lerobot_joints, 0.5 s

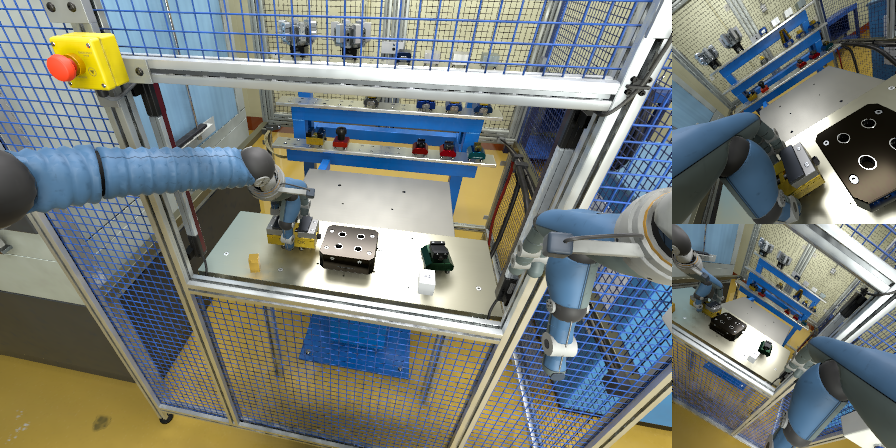R joints 163 6 13 143 41 21 -36, 508 -207 1190, 0 0 -100, 100 0 0, 154, tips 26 -17 196, 37 167 198, 7 168 200, -22 168 194. L joints 84 38 79 77 56 49 -123, 870 297 975, 0 0 -100, -100 -3 0, 73, tips 27 -24 198, 42 -123 200, 11 -122 200, -19 -68 90. Torso joints 429. Camera 110 20 1607, 78 16 -60, 20 -98 0
{"right_j1.pos": 162.7, "right_j2.pos": 6.0, "right_j3.pos": 12.8, "right_j4.pos": 142.9, "right_j5.pos": 40.9, "right_j6.pos": 21.5, "right_j7.pos": -36.2, "right_grip.pos": 100, "right_thumb_x.pos": 26.4, "right_thumb_y.pos": -17.3, "right_thumb_z.pos": 196.4, "right_index_x.pos": 37.1, "right_index_y.pos": 167.1, "right_index_z.pos": 198.5, "right_middle_x.pos": 7.0, "right_middle_y.pos": 167.9, "right_middle_z.pos": 199.6, "right_ring_x.pos": -22.0, "right_ring_y.pos": 168.5, "right_ring_z.pos": 193.7, "left_j1.pos": 83.6, "left_j2.pos": 38.4, "left_j3.pos": 78.8, "left_j4.pos": 77.0, "left_j5.pos": 56.4, "left_j6.pos": 49.1, "left_j7.pos": -123.2, "left_grip.pos": 48, "left_thumb_x.pos": 26.9, "left_thumb_y.pos": -23.6, "left_thumb_z.pos": 198.2, "left_index_x.pos": 41.8, "left_index_y.pos": -122.6, "left_index_z.pos": 199.6, "left_middle_x.pos": 10.9, "left_middle_y.pos": -122.5, "left_middle_z.pos": 199.9, "left_ring_x.pos": -18.9, "left_ring_y.pos": -68.3, "left_ring_z.pos": 90.0, "t1.pos": 429.1}

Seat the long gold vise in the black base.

{"right_j1.pos": 162.7, "right_j2.pos": 6.1, "right_j3.pos": 12.8, "right_j4.pos": 143.0, "right_j5.pos": 40.8, "right_j6.pos": 21.7, "right_j7.pos": -36.2, "right_grip.pos": 100, "right_thumb_x.pos": 26.3, "right_thumb_y.pos": -17.2, "right_thumb_z.pos": 196.4, "right_index_x.pos": 37.1, "right_index_y.pos": 167.0, "right_index_z.pos": 198.5, "right_middle_x.pos": 7.0, "right_middle_y.pos": 167.8, "right_middle_z.pos": 199.6, "right_ring_x.pos": -22.1, "right_ring_y.pos": 168.4, "right_ring_z.pos": 193.7, "left_j1.pos": 84.2, "left_j2.pos": 38.5, "left_j3.pos": 79.1, "left_j4.pos": 77.2, "left_j5.pos": 57.2, "left_j6.pos": 49.6, "left_j7.pos": -123.7, "left_grip.pos": 38, "left_thumb_x.pos": 26.9, "left_thumb_y.pos": -49.5, "left_thumb_z.pos": 194.2, "left_index_x.pos": 40.7, "left_index_y.pos": -109.9, "left_index_z.pos": 197.7, "left_middle_x.pos": 10.7, "left_middle_y.pos": -109.0, "left_middle_z.pos": 196.6, "left_ring_x.pos": -18.9, "left_ring_y.pos": -69.3, "left_ring_z.pos": 90.0, "t1.pos": 429.6}
